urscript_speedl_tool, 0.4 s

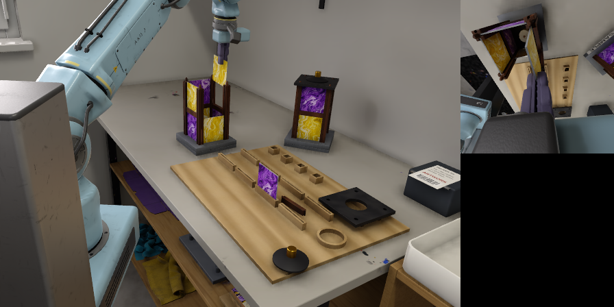R -15 239 1170, -4 100 7, 85 0 53, 1. Base. Camera 504, 1 42 91, 100 -3 0

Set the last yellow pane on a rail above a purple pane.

speedl(in_tool([0.012, -0.001, 0.023, -0.01, -0.16, 0.00]), a=5)
rq_move(255)
set_base([0.000, 0.000, 0.000])
